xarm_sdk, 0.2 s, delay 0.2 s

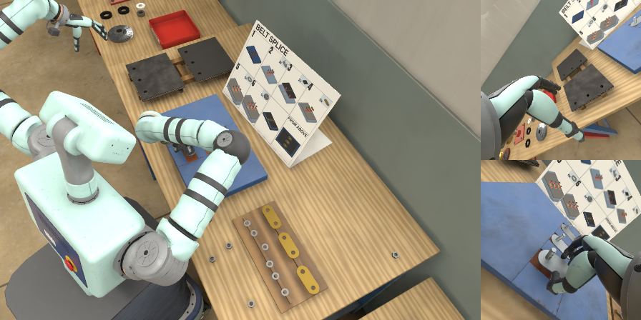R 432 65 899, 0 0 -100, 94 -35 0, 18, tips 14 18 91, 14 59 91, 5 38 54. L 420 483 1102, 0 0 -100, -99 17 0, 81, tips 13 10 103, 18 -89 104, 3 -90 105. Base. Camera 32 -542 1887, 41 38 -83, 68 -73 0
right.set_servo_cartesian([432.1, 64.5, 898.8, -179.8, 0.1, 69.4])
right.set_gripper_position(192)
right.move_thumb(13.6, 17.6, 90.9)
right.move_index(14.0, 59.2, 91.2)
right.move_middle(5.4, 37.7, 54.4)
left.set_servo_cartesian([420.2, 482.7, 1101.5, -180.0, -0.2, -99.9])
left.set_gripper_position(850)
left.move_thumb(12.7, 10.3, 103.3)
left.move_index(17.8, -89.0, 104.3)
left.move_middle(3.5, -89.5, 105.2)
base.move(0.0, 0.0, 0.0)

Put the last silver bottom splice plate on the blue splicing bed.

right.set_servo_cartesian([432.6, 63.7, 884.4, -179.8, 0.2, 69.9])
right.set_gripper_position(29)
right.move_thumb(13.3, 19.9, 89.5)
right.move_index(14.9, 54.3, 89.1)
right.move_middle(5.4, 37.3, 54.7)
left.set_servo_cartesian([420.1, 482.8, 1101.6, -180.0, -0.2, -99.8])
base.move(0.1, 0.2, 0.0)
